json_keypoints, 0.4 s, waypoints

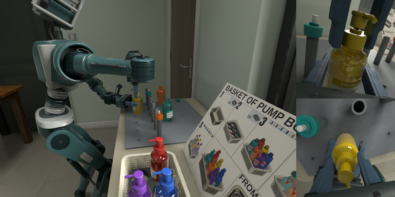R 334 -219 944, 0 0 -100, -55 -84 0, 42. L 339 -227 895, 51 -86 0, -86 -51 0, 53. Base. Camera -114 -1010 1241, 52 78 -34, 82 -57 -4
{"right": {"points": [334.3, -218.9, 1063.9, 350.8, -193.5, 943.8, 317.1, -245.0, 944.0]}, "left": {"points": [277.3, -124.3, 895.5, 307.6, -246.1, 895.1, 370.6, -208.3, 895.1]}, "base": [0.0, 0.0, 0.000]}

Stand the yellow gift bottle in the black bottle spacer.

{"right": {"points": [334.4, -218.9, 1064.0, 339.4, -210.9, 943.9, 328.5, -227.6, 944.0]}, "left": {"points": [277.3, -124.4, 895.2, 311.8, -243.7, 895.0, 366.5, -210.7, 895.0]}}
